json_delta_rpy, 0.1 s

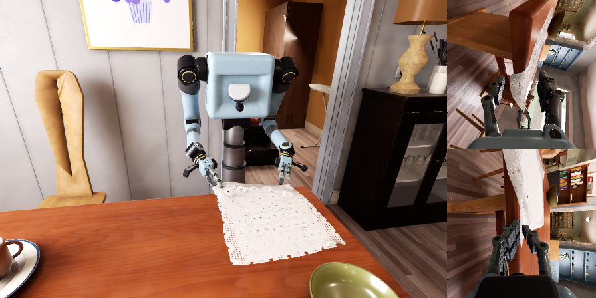R 376 -140 16, 83 40 -38, 42 0 91, 3. L 360 137 2, 85 -43 -31, 34 0 94, 65. Camera 1190 -276 527, -91 16 -38, 17 99 2

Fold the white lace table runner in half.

{"right": {"grip": 0.02}, "left": {"position": {"x": 3.7, "y": -1.5, "z": 0.2}}}
